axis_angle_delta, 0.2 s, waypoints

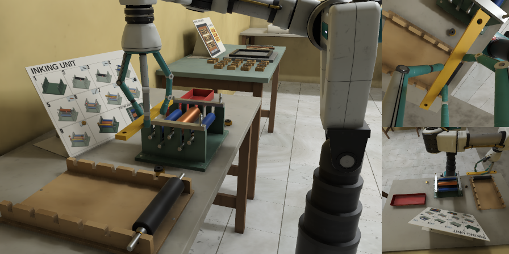R 465 176 206, -1 -1 -100, -100 7 1, 56, tips 0 -10 197, 42 22 200, -41 22 200. Camera 179 836 457, 24 -90 -37, -97 -26 0

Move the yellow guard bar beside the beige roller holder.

position: 1.8 5.7 -0.1; rotation: 0.67 -0.74 -0.06 0.7; gripper: 4.2; thumb: 0.0 0.9 -0.3; index: -0.3 -0.8 -0.1; middle: 0.4 -0.8 -0.1
